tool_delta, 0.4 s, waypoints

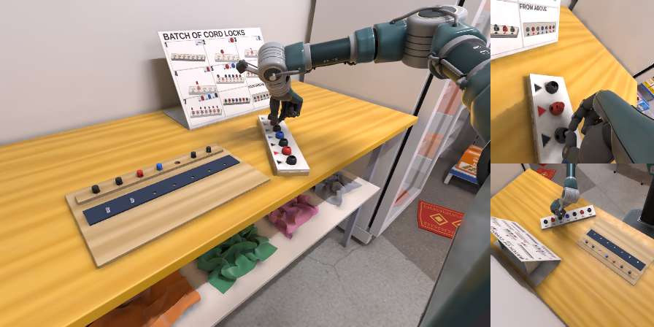R 117 326 744, 0 100 0, 58 0 82, 0, tips 18 37 107, 20 53 108, 6 44 70, -10 41 62, -21 39 57. Base. Camera 367, 2 53 84, 100 -4 0

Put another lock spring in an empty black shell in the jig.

R500500506500500500500t500502499i499498498m500500500r501499501l500500500 B501500500
